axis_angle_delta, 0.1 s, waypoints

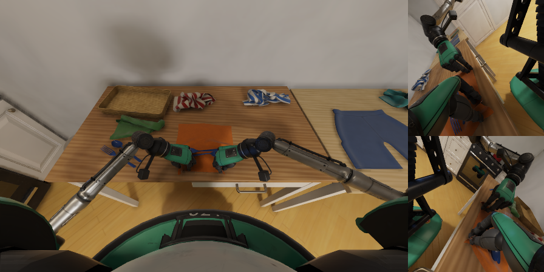R 309 -74 837, 0 6 -100, 0 100 6, 0, tips 16 42 126, 25 51 126, 8 53 127, -10 43 56, -22 42 51. L 315 76 838, 1 -5 -100, 0 100 -5, 26, tips 7 -18 127, 21 -61 128, 4 -57 125, -10 -43 56, -22 -42 51. Base. Head 0 52. Camera 94 0 1376, 58 0 -82, 0 -100 0

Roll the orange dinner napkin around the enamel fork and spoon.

right position: 0.0 -0.1 -0.2; rotation: -0.85 0.49 -0.19 0.3; thumb: 0.1 2.2 -0.8; index: -0.4 -1.2 -0.5; middle: -0.3 -1.3 -0.6; ring: 0.0 0.0 0.0; little: 0.1 -0.1 0.1
left position: 0.0 0.2 -0.4; rotation: -0.94 0.28 -0.20 0.9; gripper: 2.3; thumb: 0.3 -0.5 0.0; index: 0.1 -0.5 0.0; middle: 0.0 0.0 0.0; ring: 0.0 0.0 0.0; little: 0.0 0.0 0.1
base: 0.0 0.0 0.0
head: 0.9 -0.7
